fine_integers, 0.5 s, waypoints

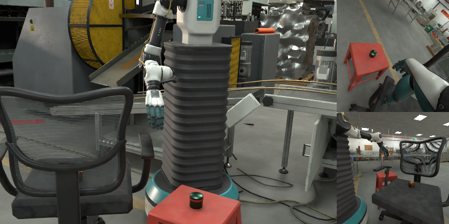R 400 -315 743, -2 1 -100, 100 -8 -2, 91, tips 15 -6 125, 21 99 126, 4 101 125, -12 100 122, -28 100 105. Camera 1766 -645 1165, -93 25 -26, 26 97 3
39983,-31533,74283,-22932,-21210,161,9054,1511,-564,12453,2100,9874,12551,400,10107,12528,-1245,10027,12165,-2817,9994,10472

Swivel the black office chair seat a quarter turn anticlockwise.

39992,-34165,71966,-27002,-13161,1443,8888,1512,-521,12460,2098,9877,12596,401,9859,12527,-1244,9900,12166,-2815,10000,10504
